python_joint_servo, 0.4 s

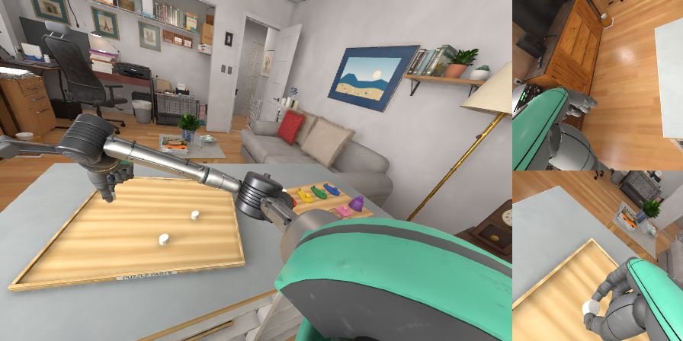R joints 81 38 -58 98 36 -98 71, 641 -184 74, 1 0 -100, 88 -47 1, 7, tips 15 31 124, 15 62 125, 6 44 67, -9 40 59, -21 40 53. L joints 126 55 -53 109 89 -116 51, 447 220 385, 0 0 -100, -100 0 0, 96, tips 15 12 123, 21 -106 124, 4 -106 125, -13 -107 122, -28 -104 102. Torso joints 150. Base. Head -55 20. Camera 179 -76 414, 43 -77 -47, -79 -57 21
right.servo_j([1.416, 0.656, -1.008, 1.707, 0.620, -1.718, 1.238])
right.gripper.move(0.007)
right.move_thumb(0.015, 0.031, 0.124)
right.move_index(0.015, 0.062, 0.125)
right.move_middle(0.006, 0.044, 0.067)
right.move_ring(-0.009, 0.040, 0.059)
right.move_little(-0.021, 0.040, 0.053)
left.servo_j([2.206, 0.956, -0.926, 1.898, 1.553, -2.017, 0.888])
left.gripper.move(0.096)
left.move_thumb(0.015, 0.012, 0.123)
left.move_index(0.021, -0.106, 0.124)
left.move_middle(0.004, -0.106, 0.125)
left.move_ring(-0.013, -0.107, 0.122)
left.move_little(-0.028, -0.104, 0.102)
torso.move(0.150)
base.move(0.000, 0.000, 0.000)
head.move(-0.964, 0.354)

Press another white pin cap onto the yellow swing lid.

right.servo_j([1.326, 0.990, -0.890, 1.966, 0.765, -1.711, 1.218])
right.gripper.move(0.000)
right.move_thumb(0.016, 0.040, 0.122)
right.move_index(0.017, 0.053, 0.122)
right.move_middle(0.006, 0.044, 0.064)
right.move_ring(-0.010, 0.041, 0.056)
right.move_little(-0.021, 0.041, 0.052)
left.servo_j([2.202, 0.957, -0.927, 1.900, 1.551, -2.015, 0.888])
